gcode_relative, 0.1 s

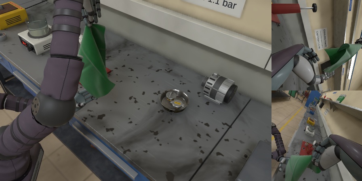R 328 -485 499, 12 7 -99, 89 44 14, 0, tips 15 35 139, 21 49 140, 4 48 140, -13 44 136, -27 47 121. L 328 -430 139, -47 -70 54, -87 48 -14, 49, tips 15 -10 139, 21 -74 141, 4 -74 141, -12 -75 136, -27 -77 120. Camera -406 -609 856, 73 -4 -68, -5 -100 0

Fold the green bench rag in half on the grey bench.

T2 G91 G1 X0.0 Y0.0 Z0.0 A0.0 B0.0 C0.0 S49.4
